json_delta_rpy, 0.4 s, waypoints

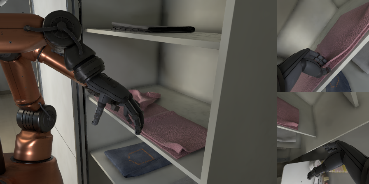R 447 -118 1162, 0 0 -100, 100 0 0, 81, tips 13 -10 103, 18 89 104, 3 90 105, -11 90 102. L 413 237 1006, 15 15 -98, -71 -67 -21, 16, tips 13 -24 104, 17 -53 105, 3 -53 105, -11 -53 102. Camera 567 -532 1373, -17 94 -30, 98 19 3

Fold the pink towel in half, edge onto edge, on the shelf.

{"right": {"position": {"x": -0.3, "y": 0.9, "z": 0.5}}, "left": {"position": {"x": -2.2, "y": -1.5, "z": -0.3}, "rotation": {"roll": 0.6, "pitch": -0.5, "yaw": 0.2}, "grip": 0.28, "thumb": {"thumb_x": -0.1, "thumb_y": 3.0, "thumb_z": 0.0}, "index": {"index_x": 0.3, "index_y": -4.3, "index_z": -0.1}, "middle": {"middle_x": 0.0, "middle_y": -4.2, "middle_z": 0.0}, "ring": {"ring_x": 0.0, "ring_y": -4.4, "ring_z": 0.0}}}
